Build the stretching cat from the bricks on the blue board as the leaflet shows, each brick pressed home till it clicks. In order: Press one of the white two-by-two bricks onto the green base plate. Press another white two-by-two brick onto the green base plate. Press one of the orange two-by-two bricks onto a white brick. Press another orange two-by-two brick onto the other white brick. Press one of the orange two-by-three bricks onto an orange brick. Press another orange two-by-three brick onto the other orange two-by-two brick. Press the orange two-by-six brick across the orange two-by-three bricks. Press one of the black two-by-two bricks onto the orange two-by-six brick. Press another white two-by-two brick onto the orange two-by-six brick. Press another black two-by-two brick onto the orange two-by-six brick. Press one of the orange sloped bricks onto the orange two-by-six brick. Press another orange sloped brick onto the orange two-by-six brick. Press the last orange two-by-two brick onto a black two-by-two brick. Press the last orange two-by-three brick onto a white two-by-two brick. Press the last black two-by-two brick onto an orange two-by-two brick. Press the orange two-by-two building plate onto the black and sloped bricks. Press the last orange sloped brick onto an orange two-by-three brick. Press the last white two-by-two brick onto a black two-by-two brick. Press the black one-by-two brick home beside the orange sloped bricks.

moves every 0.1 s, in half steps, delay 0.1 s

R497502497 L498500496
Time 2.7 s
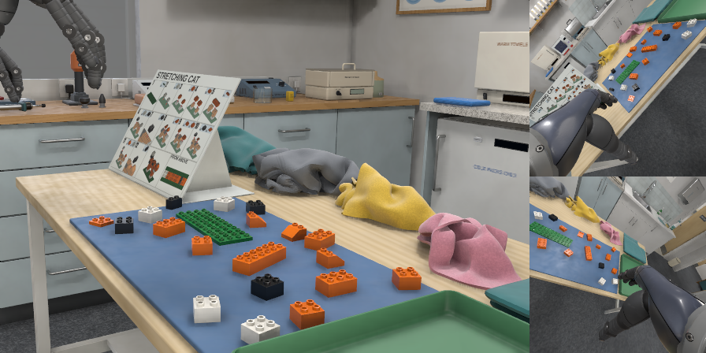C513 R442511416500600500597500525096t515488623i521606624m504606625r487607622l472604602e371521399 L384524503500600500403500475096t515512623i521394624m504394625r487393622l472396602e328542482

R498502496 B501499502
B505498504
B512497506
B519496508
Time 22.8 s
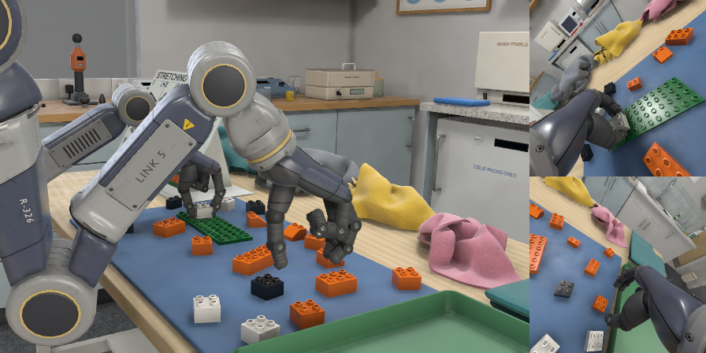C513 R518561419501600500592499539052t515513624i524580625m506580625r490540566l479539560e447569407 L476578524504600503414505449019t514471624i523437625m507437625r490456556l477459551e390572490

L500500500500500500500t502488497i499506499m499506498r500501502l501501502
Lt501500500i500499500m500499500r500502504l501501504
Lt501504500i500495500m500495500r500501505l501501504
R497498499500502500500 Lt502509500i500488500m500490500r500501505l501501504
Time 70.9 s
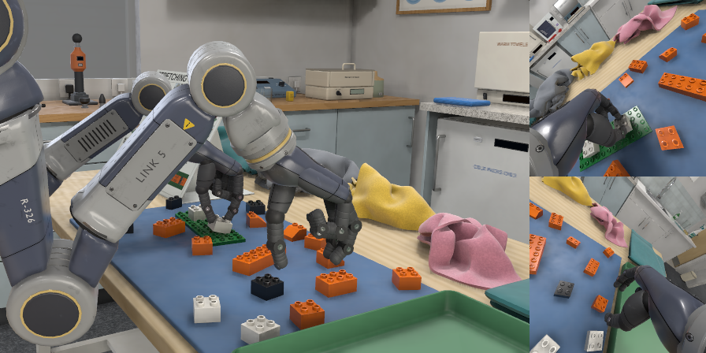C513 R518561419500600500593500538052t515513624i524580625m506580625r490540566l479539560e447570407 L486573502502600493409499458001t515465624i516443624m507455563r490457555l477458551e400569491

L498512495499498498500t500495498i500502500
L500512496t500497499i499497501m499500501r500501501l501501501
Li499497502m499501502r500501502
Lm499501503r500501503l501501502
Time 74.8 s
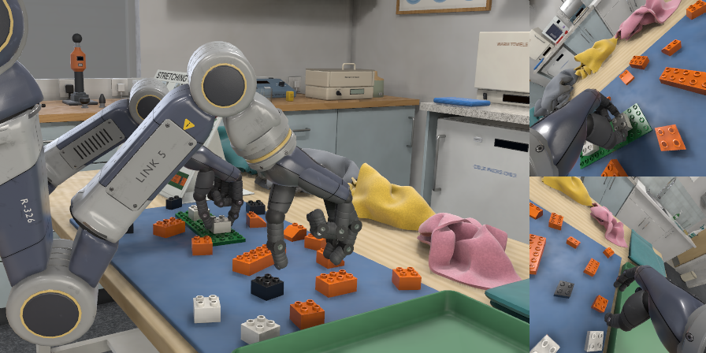C513 R518561419500600500593500538052t515513624i524580625m506580625r490540566l479539560e447570407 L486576502501600500410501456011t515472624i515436625m507456573r490460565l479460558e398570490

Lm500500497r500500497l501500498
Lm500500497r500500497l500500498
Lm500500497r500500497l500500498
L497496499m499500497r500500497l500499498
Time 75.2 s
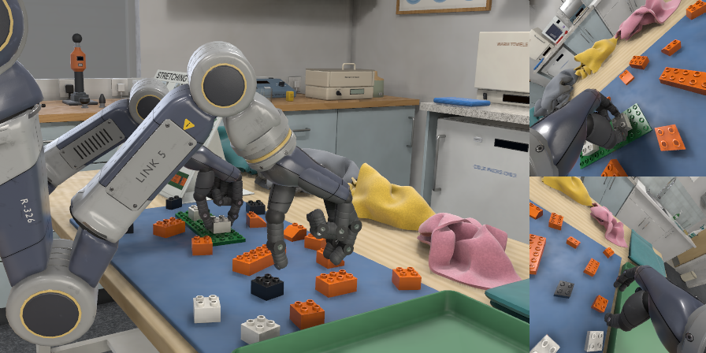C513 R518561419500600500593500538052t515513624i524580625m506580625r490540566l479539560e447570407 L486576502501600500410501456011t515472624i516436626m507455570r491460561l479460555e398570490

L497492499m499500497l501499498
L497490499m500500497r499499498l500499498
L497494497m500500497l500499498
Lm500500497
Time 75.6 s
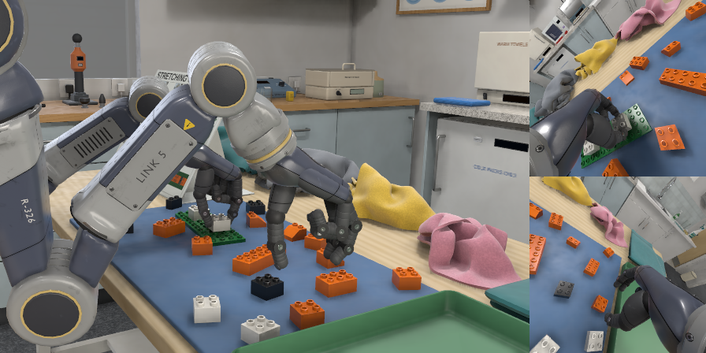C513 R518562419500600500593500538052t515513624i524580625m506580625r490540566l479540560e447570407 L486576502500600500410500456011t515471624i515436626m506455567r491460558l479459553e399570490

Lr500499499l500499499
hold
hold
Lm500500499r500499499
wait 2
L496502502501500497500
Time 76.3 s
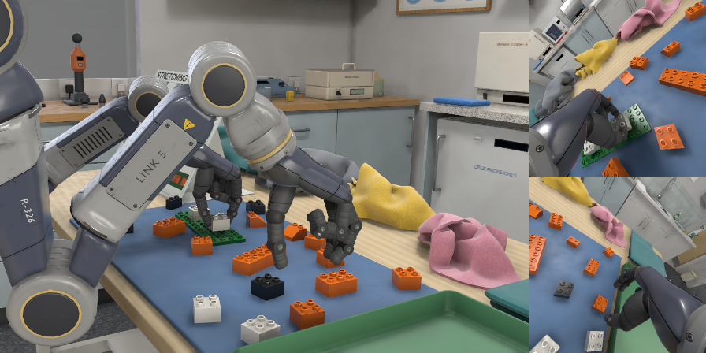C513 R518561419500600500593500538052t515513624i524580625m506580625r490540566l479540560e447570407 L486575501500600500410500456011t515471624i515436626m506455563r490457556l478458551e399570490

L496504502502500495500
L496504500
L497502499
L500504500
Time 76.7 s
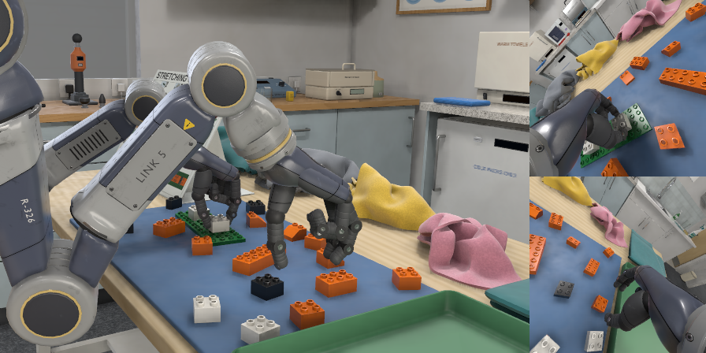C513 R518561419500600500593500538052t515513624i524580625m506580625r490540566l479540560e447570407 L485576501503600501410503456011t515471624i515436626m506455562r490457556l478458551e397571489

L500506500
L497506499
hold
L497506499
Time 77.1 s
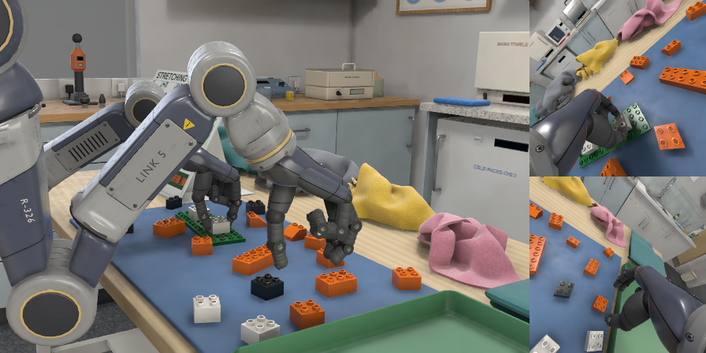C513 R518561419500600500593500538052t515513624i524580625m506580625r490540566l479539560e447570407 L486577502503600501410503456012t516472624i515436626m506455562r490457556l478458551e396571489

hold
L499506498500500500500
hold
hold
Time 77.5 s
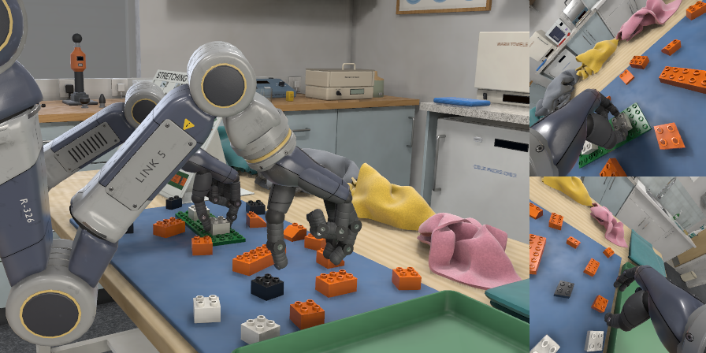C513 R518561419500600500593500538052t515513624i524580625m506580625r490540566l479539560e447570407 L486577502503600501410503456012t516472624i515436626m506455562r490457556l478458551e396571489

hold
L497498499
hold
L500500500
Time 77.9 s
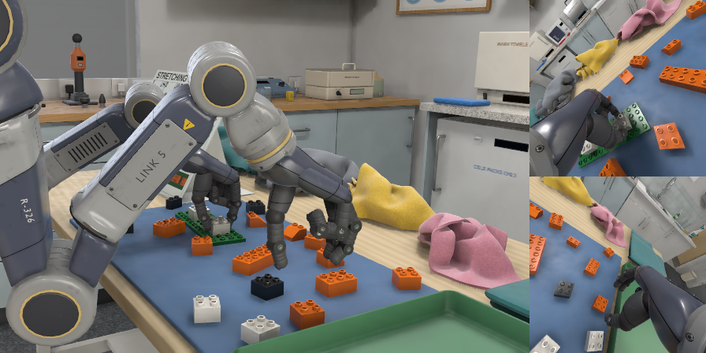C513 R518562419500600500593500538052t515513624i524580625m506580625r490540566l479539560e447570407 L485577502503600501410503456011t516471624i515435626m506455562r490457556l478458551e396571489

hold
Lt500491498i501508498m500500501r500500501l501501501
Lt500496499i500503499m500501504r500501503l501501503
Lt500501500i500499500m500501505r500502505l501501504
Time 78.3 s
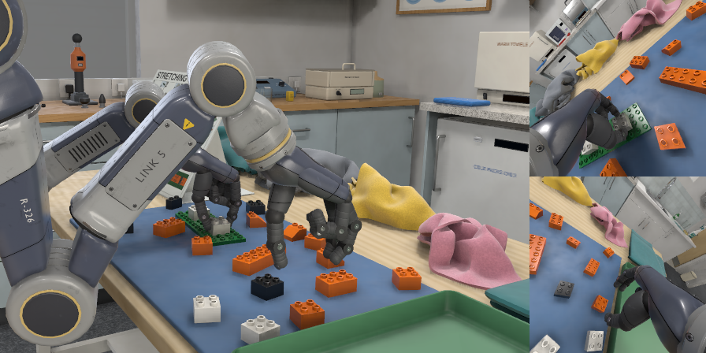C513 R518561419500600500593500538052t515513624i524580625m506580625r490540566l479539560e447570407 L486577502503600501410503456012t515472624i515435626m507455563r490458556l478459552e396571489

Lt500507500i500493500m500501505r500501505l501501504
Lt500508500i500492500m500501505r500501505l501501504
Lt500505500m499501505r500500504l501501504
Lm499500504r500500503
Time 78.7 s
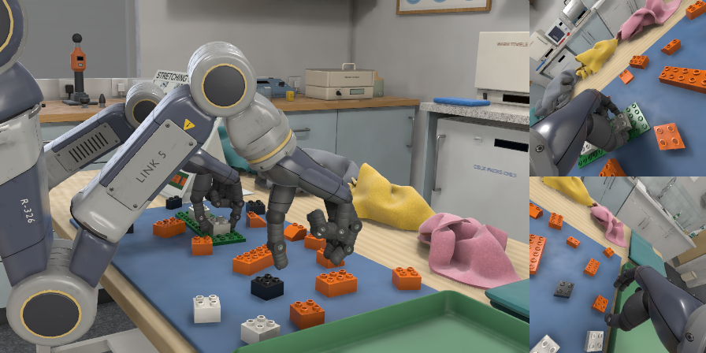C513 R518562419500600500593500538052t515513624i524580625m506580625r490540566l479539560e447570407 L486577502503600501410503456020t515478624i516429626m507456569r490459562l478460556e396571489

Lm500500503r500500502
hold
L497492499
L499486498
L499480498
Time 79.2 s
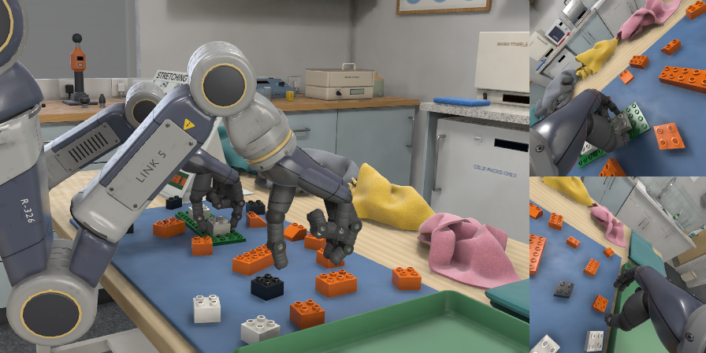C513 R518561419500600500593500538052t515513624i524580625m506580625r490540566l479540560e447570407 L486577502503600501410503456024t515480624i515426626m506457574r490460565l479461559e396571489

L497474499
L495476498499500503500
L495482498498502505500
L497490499
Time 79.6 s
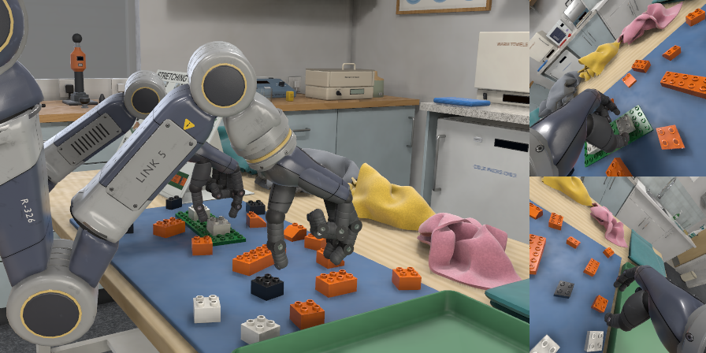C513 R518561419500600500593500538052t515513624i524580625m506580625r490540566l479540560e447570407 L485572501502600501410502456024t515480624i515426626m506457574r490460565l479461559e399570490

Ll500500501
L498498501r500500501
hold
Lt500497500i500504500
L501500502501498502500t500489500i500512500
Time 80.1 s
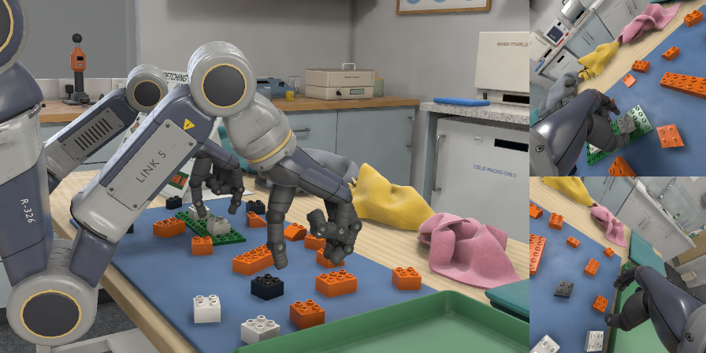C513 R518561419500600500593500538052t515513624i524580625m506580625r490540566l479540560e447570407 L485571501501600500410501457024t515480624i515426626m506457574r490460566l479461560e401569491

L502500505t500495500i500507500
Lt500496500i500507499
Lt500496500i500507500
Li500506500
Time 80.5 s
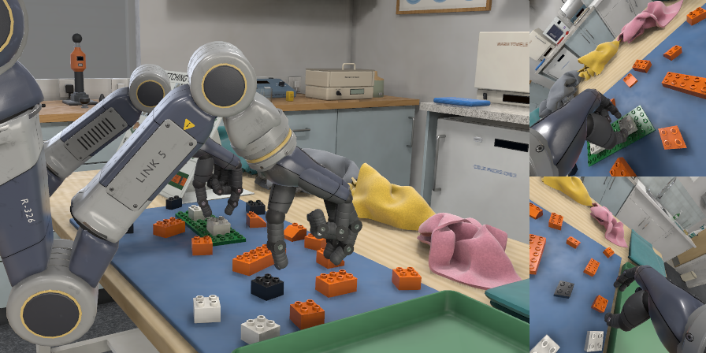C513 R518562419500600500593500538052t515513624i524580625m506580625r490540566l479540560e447570407 L486571502500600500410500456012t515473624i516435626m507457574r490460566l479461560e402569491

Lt500495500i501506500
Lt500495500
Lt499495500
Lt500495500i500501500
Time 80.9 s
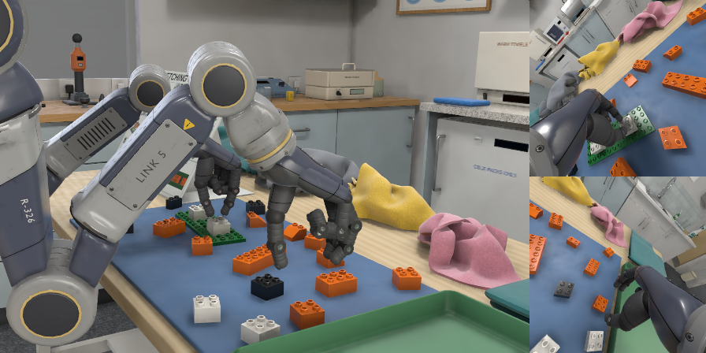C513 R518561419500600500593500538052t515513624i524580625m506580625r490540566l479540560e447570407 L486571502500600500410500456004t515468625i516442626m507457574r490460566l479461560e402569491

Lt500496499i500505499m500500499r500500499l500500499
Lt500498500i500501500m500499500r499500500
hold
Lm500500501
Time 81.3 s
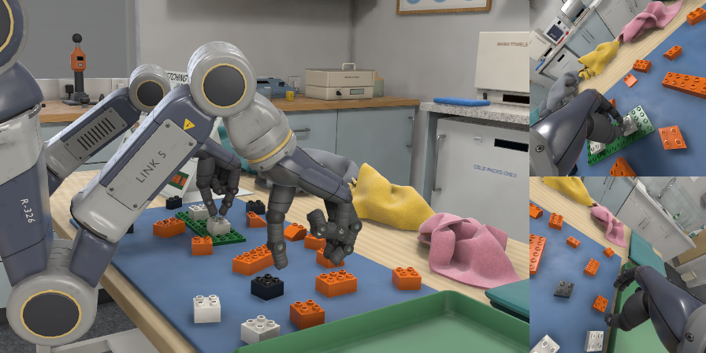C513 R518561419500600500593500538052t515513624i524580625m506580625r490540566l479540560e447570407 L486571502500600500410500456000t515463624i516446625m507457574r490460566l479461559e402569491

Ll500500501
hold
L500502500
L500508500
L497512499
L497514499
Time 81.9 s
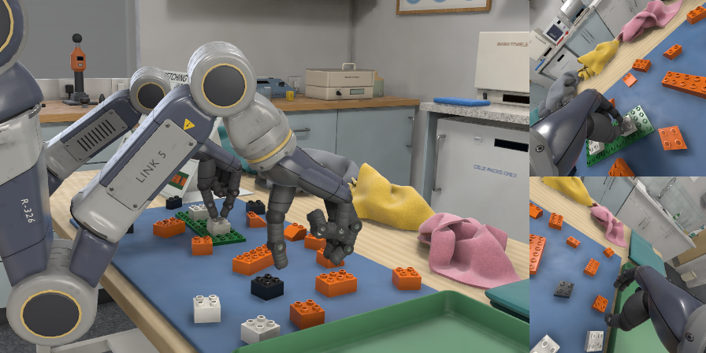C513 R518561419500600500593500538052t515513624i524580625m506580625r490540566l479540560e447570407 L486572502500600500410500456000t515463625i516444626m507456575r490460566l479460560e401569491

L497516499
L497514499
L498512501
L498512501
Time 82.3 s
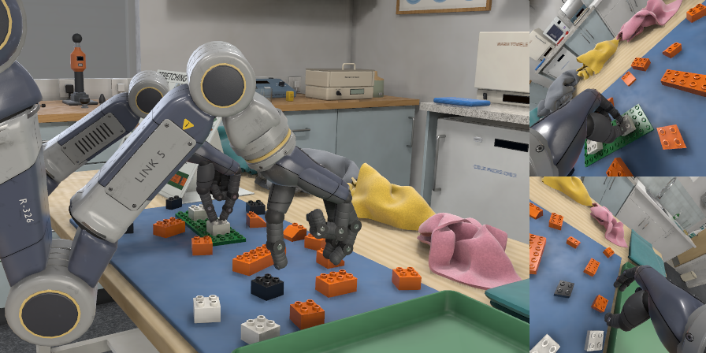C513 R518561419500600500593500538052t515513624i524580625m506580625r490540566l479539560e447570407 L486574502500600501410500456000t515463625i516444626m507457575r490460566l478461560e400569491

L497514499
L497514499
Li499499500
hold
hold
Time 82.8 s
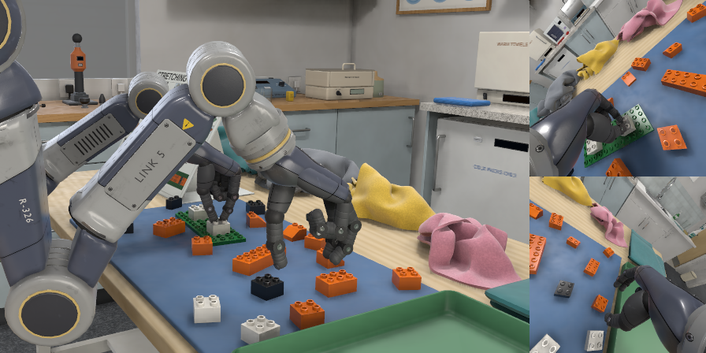C513 R518561419500600500593500538052t515513624i524580625m506580625r490540566l479540560e447569407 L486574502501600501410501456000t515463625i516444626m507457575r490460566l479460560e400570491

L498492501
L497482499t500503499i499495499
L496466486502502499500t500506499i499494499
L491458469502508499500t500504500i499497500
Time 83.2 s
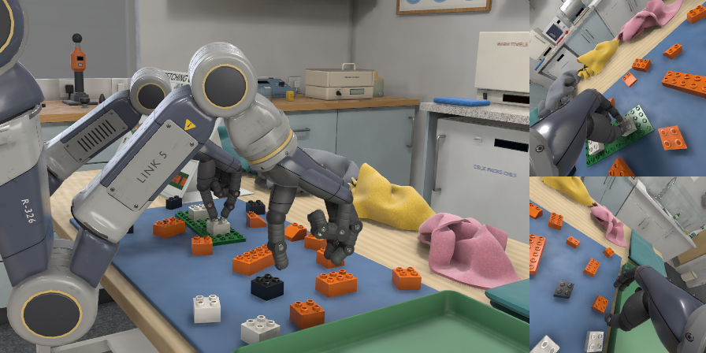C513 R518562419500600500593500538052t515513624i524580625m506580625r490540566l479540560e447570407 L486572502499600500410500456000t515463624i516443625m507457575r490460566l479460560e401569491

L484468450500518500500t500509501i499491501
L482486436500528500500t500506500i499495500
L481498434498532501500t501512500i500488500
L483506438498530501500t500502500i500498500
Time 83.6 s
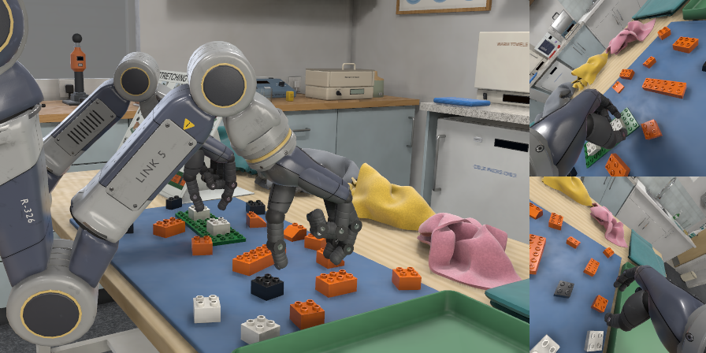C513 R518561419500600500593500538052t515513624i524580625m506580625r490540566l479540560e447570407 L483566492500600501405500468011t515472624i515434625m507456575r490460566l479460560e403569491

L487518451500520500500t500508500i500492500
L490528467500510500500t500506500
L494532483
L498528495
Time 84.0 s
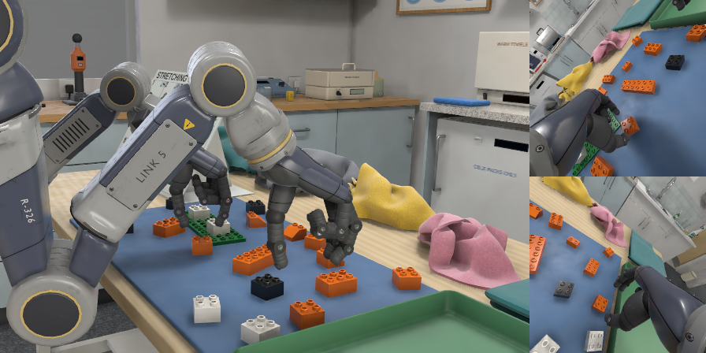C513 R518561419500600500593500538052t515513624i524580625m506580625r490540566l479540560e447570407 L480571481500600501401500484026t515481624i515425625m507456575r490460566l479460560e398570488

L498516501
L498504501
hold
hold
L498506501
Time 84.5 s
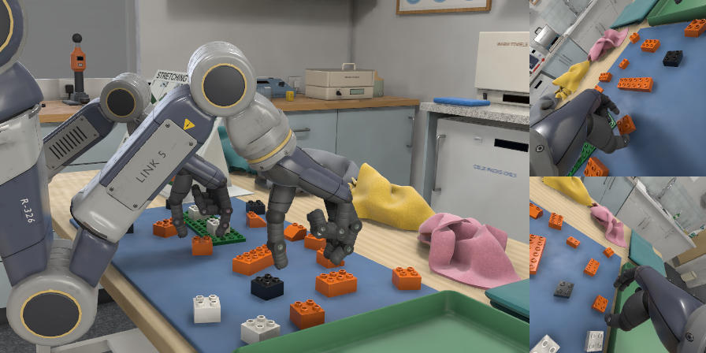C513 R518561419500600500593500538052t515513624i524580625m506580625r490540566l479540560e447570407 L480574480500600501401500484027t515483624i515424625m507456575r490460566l479460560e395571488

L498512501
L498516501
L498518501499500498500
L497518503
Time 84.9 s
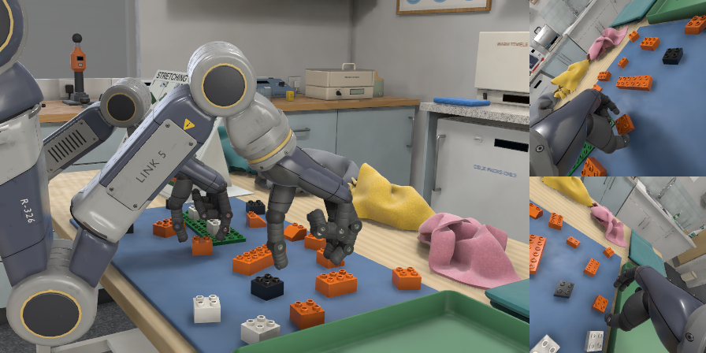C513 R518561419500600500593500538052t515513624i524580625m506580625r490540566l479540560e447570407 L481576481500600501401500484027t515483624i515424625m507456575r490460566l479460560e394571487

L497516503
L499512503
L500508500
hold
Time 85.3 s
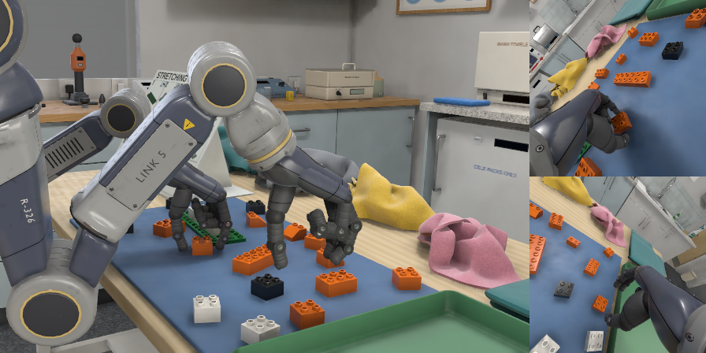C513 R518561419500600500593500538052t515513624i524580625m506580625r490540566l479540560e447570407 L480580481500600500401500484027t515483624i515424625m507456575r490460566l479460560e391572486

L497502499
Lt500495500i500504500
Lt500488500i500512500
Lt500488500i500512500
Lt500489500i501513500
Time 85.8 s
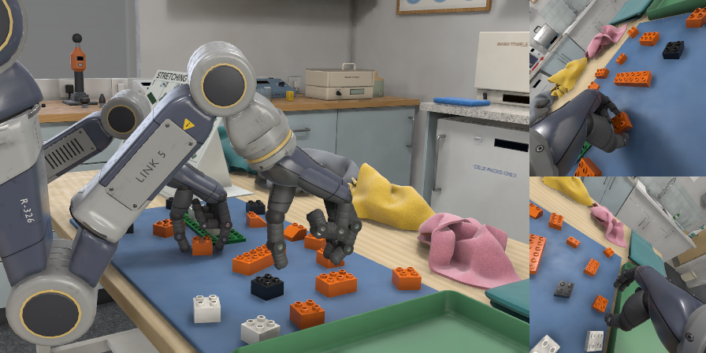C513 R518561419500600500593500538052t515513624i524580625m506580625r490540566l479539560e447570407 L481580481500600500401500484021t515478624i515428625m507457574r490460566l478461560e391572486

Lt500499499i500503499
Lt500493498i501508498m499500498r500500498l501500498
Lt501488497i502511497m500500497r500500497
Lm500500497l501500497
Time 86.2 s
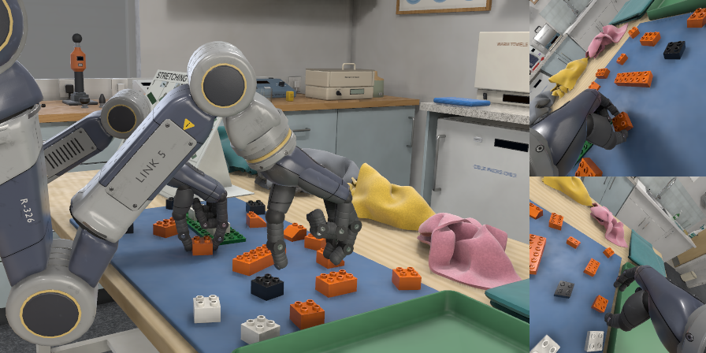C513 R518561419500600500593500538052t515513624i524580625m506580625r490540566l479539560e447570407 L481580482501600500401501484014t515474625i515435626m507456575r490460566l478460560e391572486

L498492495m500500497r500500497
L497476497m500500497r500500497l501500498
L499454507m500500497r500500497l501500498
L496446521m500500497r500500497l500500498
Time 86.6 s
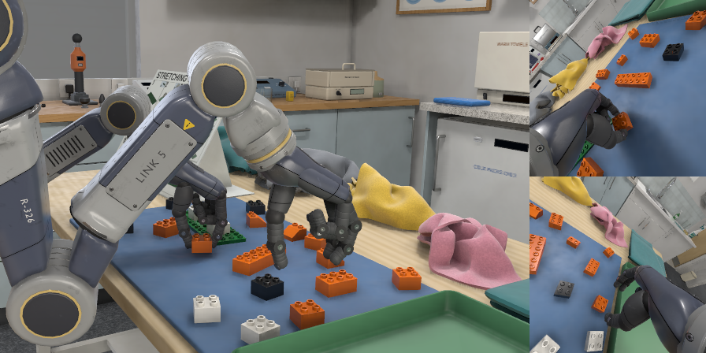C513 R518562419500600500593500538052t515513624i524580625m506580625r490540566l479540560e447570407 L480578481500600500401500484011t515472624i516436626m507456570r490460562l479461556e392572487

L492460545500492500500m500500497l500500498
L489480564498484501500m500500497r500499497l500500498
L487492574500482500500
L486498576500484500500m500500497r500499498l500499498
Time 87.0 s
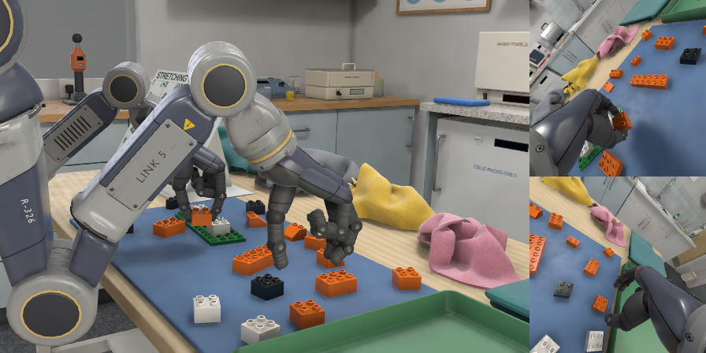C513 R518561419500600500593500538052t515513624i524580625m506580625r490540566l479540560e447570407 L479569490500600500402500478011t515472624i516436626m507456567r490459559l479460554e397571489

L487500578500484500500
L490498579500484500500
L489498577500484500500m500499498r500499499l500499499
L487498574502484499500
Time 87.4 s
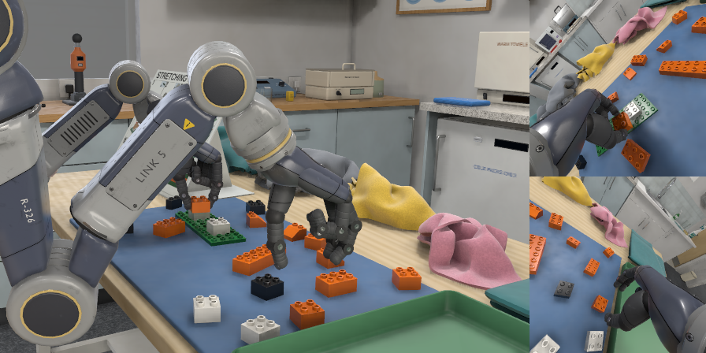C513 R518561419500600500593500538052t515513624i524580625m506580625r490540566l479540560e447570407 L477569506500600499405500467011t515472624i516436626m507456564r490459557l479460552e396570491

L489502560502486499500
L493506543500490500500
L496512526500494500500
L498514514
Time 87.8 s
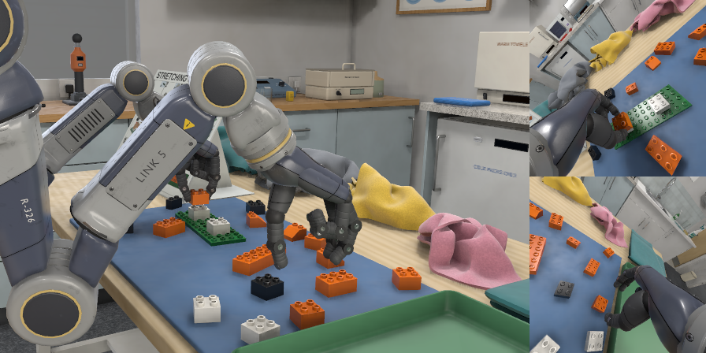C513 R518561419500600500593500538052t515513624i524580625m506580625r490540566l479540560e447570407 L475570521500600499410500457011t515472624i516436626m507455562r490458556l478459551e397570493

L498510505
hold
hold
hold
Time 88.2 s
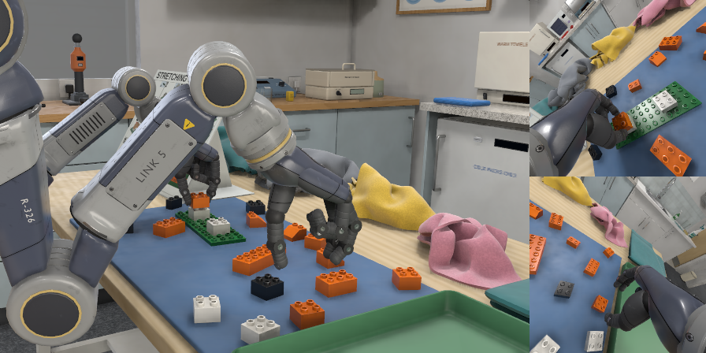C513 R518561419500600500593500538052t515513624i524580625m506580625r490540566l479540560e447570407 L475572524500600500410500456011t515472624i516436626m507455562r490458556l478459551e396570492

hold
L497498499502498499500
L498498501504498498500
hold
L500500500
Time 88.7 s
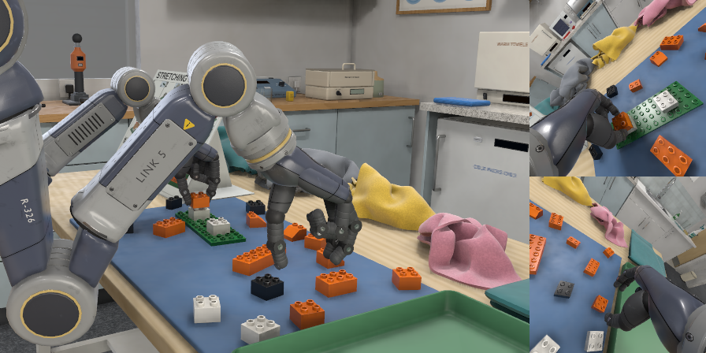C513 R518561419500600500593500538052t515513624i524580625m506580625r490540566l479540560e447570407 L475572524501600501411501455011t515472624i516436626m507455562r490458556l478459551e395571492

L502502499
L501502497
L499504498
L500506500
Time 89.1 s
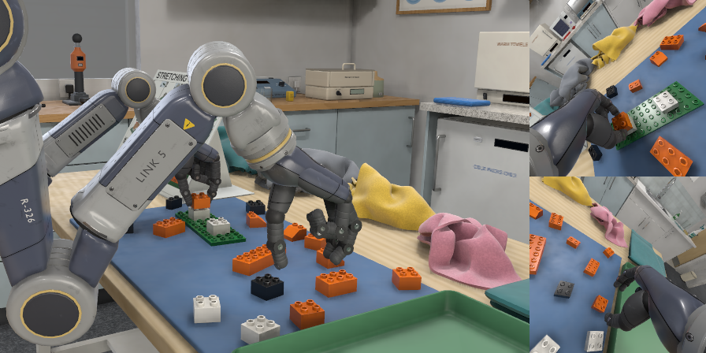C513 R518561419500600500593500538052t515513624i524580625m506580625r490540566l479540560e447570407 L475572524501600501411501455011t515472624i516436626m507455562r490458556l478459551e395571492

L498506501
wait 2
L498506501
L497506503
hold
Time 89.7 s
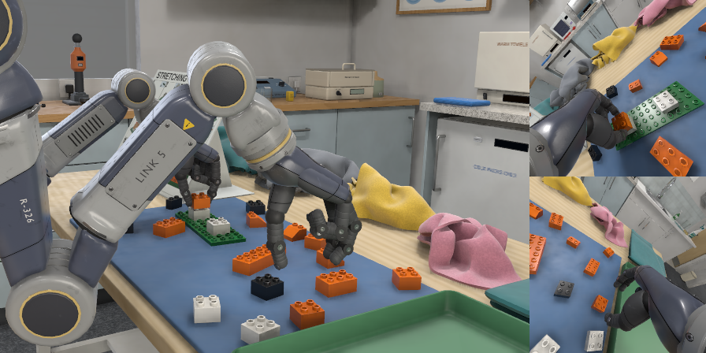C513 R518561419500600500593500538052t515513624i524580625m506580625r490540566l479540560e447570407 L475573524501600501411502455011t515472624i516437626m507455562r490458556l478459551e395571492

hold
hold
L496502502
L496498502
